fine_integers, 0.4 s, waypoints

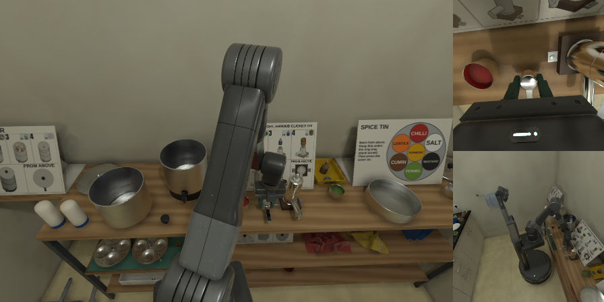R 365 -299 821, 0 0 -100, -23 -97 0, 35. Base. Camera -86 -23 1531, 74 -18 -65, -24 -97 0
36513,-29869,82141,31199,-3570,77,3512,0,0,0

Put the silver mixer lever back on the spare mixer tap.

36792,-32939,95253,31252,-3225,-1,0,0,2,-1
